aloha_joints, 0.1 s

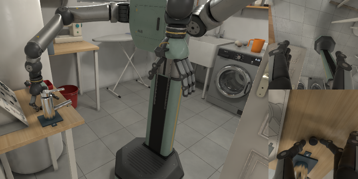R joints 88 35 -122 67 -58 11 -75, 609 -328 18, 0 0 -100, -93 -37 0, 40, tips 0 -31 145, 23 100 131, 0 27 146, -23 99 132. L joints 153 55 -141 124 -77 29 -123, 422 332 332, 0 0 -100, 0 -100 0, 126, tips 0 76 145, 23 -74 147, 0 -74 147, -23 -74 147. Torso joints 780. Base. Camera 913 622 573, -67 -60 -44, -68 73 5
[2.666, 0.963, -2.456, 2.169, -1.345, 0.499, -2.143, 1.00, 0.000, 0.076, 0.145, 0.023, -0.074, 0.147, 0.000, -0.074, 0.147, -0.023, -0.074, 0.147, 1.537, 0.604, -2.133, 1.176, -1.014, 0.185, -1.315, 0.32, 0.000, -0.031, 0.145, 0.023, 0.100, 0.131, 0.000, 0.027, 0.146, -0.023, 0.099, 0.132, 0.780, 0.000, 0.000, 0.000]

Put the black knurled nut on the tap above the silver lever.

[2.665, 0.963, -2.456, 2.168, -1.345, 0.499, -2.143, 1.00, 0.000, 0.076, 0.145, 0.023, -0.074, 0.147, 0.000, -0.074, 0.147, -0.023, -0.074, 0.147, 1.536, 0.604, -2.134, 1.175, -1.014, 0.185, -1.315, 0.33, 0.000, -0.031, 0.145, 0.023, 0.103, 0.129, 0.000, 0.029, 0.147, -0.023, 0.103, 0.128, 0.780, 0.000, 0.000, 0.000]
